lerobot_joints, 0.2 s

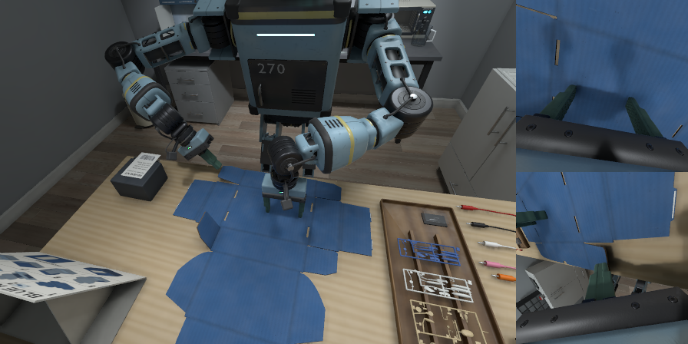R joints 90 64 -96 118 100 -46 42, 388 -185 50, 0 61 -80, 0 -80 -61, 0. L joints 89 17 -87 81 73 -85 64, 506 58 15, 0 0 -100, -1 -100 0, 84. Torso joints 472. Base. Camera 942 123 602, -69 -21 -70, -23 97 -7
{"right_j1.pos": 89.6, "right_j2.pos": 64.4, "right_j3.pos": -95.5, "right_j4.pos": 117.8, "right_j5.pos": 100.1, "right_j6.pos": -45.7, "right_j7.pos": 41.9, "right_grip.pos": 0, "left_j1.pos": 89.4, "left_j2.pos": 17.1, "left_j3.pos": -87.2, "left_j4.pos": 81.4, "left_j5.pos": 73.0, "left_j6.pos": -84.7, "left_j7.pos": 64.2, "left_grip.pos": 76, "t1.pos": 471.7, "forward.pos": 0.0, "left.pos": 0.0, "turn_left.pos": 0.0}

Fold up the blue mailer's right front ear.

{"right_j1.pos": 91.5, "right_j2.pos": 64.5, "right_j3.pos": -97.1, "right_j4.pos": 119.9, "right_j5.pos": 93.3, "right_j6.pos": -48.4, "right_j7.pos": 50.3, "right_grip.pos": 0, "left_j1.pos": 88.9, "left_j2.pos": 17.2, "left_j3.pos": -87.4, "left_j4.pos": 81.1, "left_j5.pos": 72.7, "left_j6.pos": -84.3, "left_j7.pos": 64.0, "left_grip.pos": 76, "t1.pos": 471.8, "forward.pos": 0.0, "left.pos": 0.2, "turn_left.pos": 0.0}
